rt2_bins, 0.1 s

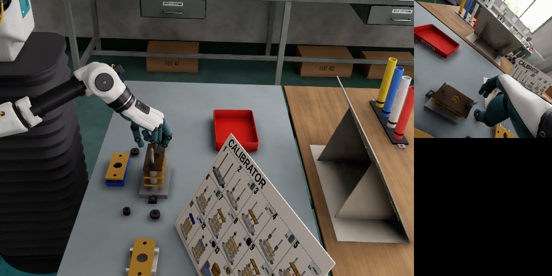R 445 -394 982, 1 1 -100, 100 -10 0, 35, tips 15 21 124, 24 72 125, 6 72 125, -10 40 66, -21 39 60. Base. Camera 498 -1347 1683, 8 81 -58, 100 -8 3

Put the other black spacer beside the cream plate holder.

0 128 128 121 128 128 128 160 128 128 128 128 128 128 128 128 128 128 128 128 128 128 128 128 128 128
